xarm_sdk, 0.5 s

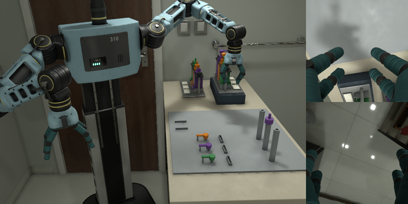R 472 -231 247, 0 0 -100, 0 100 0, 112, tips 19 -66 131, 19 66 131, -19 66 131, -19 -66 131. L 228 563 234, -1 0 -100, -61 -80 1, 38, tips 19 28 131, 19 -27 131, -19 -28 131, -19 27 131. Base. Camera 1235 -260 720, -84 34 -43, 40 92 -4
right.set_servo_cartesian([471.6, -231.1, 246.6, 180.0, -0.2, 180.0])
right.set_gripper_position(850)
right.move_thumb(18.6, -65.9, 131.2)
right.move_index(18.6, 65.7, 131.2)
right.move_middle(-18.6, 65.7, 131.2)
right.move_ring(-18.6, -65.7, 131.2)
left.set_servo_cartesian([228.2, 563.1, 234.1, 179.7, 0.4, -37.3])
left.set_gripper_position(292)
left.move_thumb(18.5, 27.6, 130.7)
left.move_index(18.6, -27.0, 130.7)
left.move_middle(-18.6, -27.9, 130.6)
left.move_ring(-18.6, 27.4, 130.8)
base.move(0.0, 0.0, 0.0)

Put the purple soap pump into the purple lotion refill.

right.set_servo_cartesian([470.4, -231.1, 247.1, 180.0, -0.1, 180.0])
left.set_servo_cartesian([227.2, 563.3, 233.9, 179.7, 0.3, -37.3])
left.set_gripper_position(291)
left.move_thumb(18.5, 27.3, 130.5)
left.move_index(18.6, -27.1, 130.6)
left.move_middle(-18.6, -28.0, 130.8)
left.move_ring(-18.6, 27.2, 130.9)
base.move(1.3, 0.3, -3.4)
